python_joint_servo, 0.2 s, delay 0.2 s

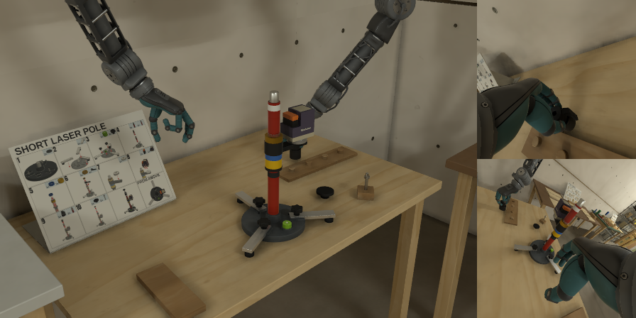R joints -26 96 -76 122 -100 -34 129, 29 -356 293, 0 0 -100, 62 78 0, 57, tips 15 11 124, 24 82 125, 7 83 125, -10 40 66. L joints 20 41 -125 84 63 -13 -86, -81 213 71, 0 0 -100, 78 62 0, 23, tips 15 -27 124, 24 -66 125, 6 -66 125, -10 -42 58. Torso joints 635. Base. Camera 1109 -988 805, -71 56 -42, 63 78 -2
right.servo_j([-0.460, 1.677, -1.323, 2.131, -1.752, -0.588, 2.252])
right.gripper.move(0.057)
right.move_thumb(0.015, 0.011, 0.124)
right.move_index(0.024, 0.082, 0.125)
right.move_middle(0.007, 0.083, 0.125)
right.move_ring(-0.010, 0.040, 0.066)
left.servo_j([0.350, 0.707, -2.177, 1.469, 1.104, -0.232, -1.499])
left.gripper.move(0.023)
left.move_thumb(0.015, -0.027, 0.124)
left.move_index(0.024, -0.066, 0.125)
left.move_middle(0.006, -0.066, 0.125)
left.move_ring(-0.010, -0.042, 0.058)
torso.move(0.635)
base.move(0.000, 0.000, 0.000)

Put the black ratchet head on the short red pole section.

right.move_thumb(0.014, 0.010, 0.124)
right.move_index(0.023, 0.083, 0.125)
left.servo_j([0.348, 0.717, -2.169, 1.481, 1.088, -0.240, -1.489])
left.gripper.move(0.008)
left.move_thumb(0.016, -0.047, 0.118)
left.move_index(0.023, -0.057, 0.123)
left.move_middle(0.006, -0.055, 0.121)
left.move_ring(-0.010, -0.043, 0.056)
